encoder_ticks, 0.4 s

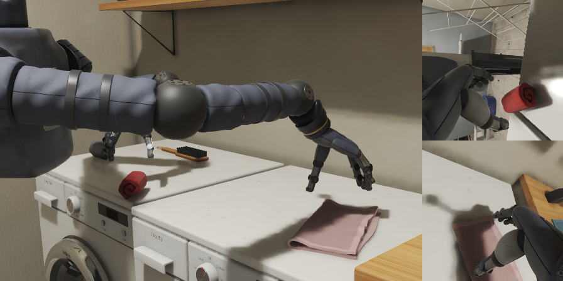R joints 82 -3 -86 50 -121 58 -136, 688 105 78, -2 5 -100, 96 29 0, 96, tips 15 -12 123, 21 106 124, 4 107 125, -13 107 122, -28 104 102. L joints -44 64 42 132 124 -109 -145, 198 304 102, 12 -58 -81, 98 20 0, 84, tips 15 3 124, 21 -96 125, 4 -96 125, -12 -97 122, -27 -96 107. Torso joints 681. Camera 519 -1024 405, -8 98 -20, 100 8 -3
2979,2009,1070,2615,669,2705,499,96,15,-12,123,21,106,124,4,107,125,-13,107,122,-28,104,102,1552,2775,2529,3551,3455,806,400,84,15,3,124,21,-96,125,4,-96,125,-12,-97,122,-27,-96,107,681

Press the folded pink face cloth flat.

2975,2000,1071,2595,672,2696,489,96,15,-12,123,22,106,124,5,107,125,-13,107,122,-28,105,102,1552,2775,2529,3551,3455,806,400,84,15,3,124,21,-96,125,4,-96,125,-12,-97,122,-27,-97,106,681
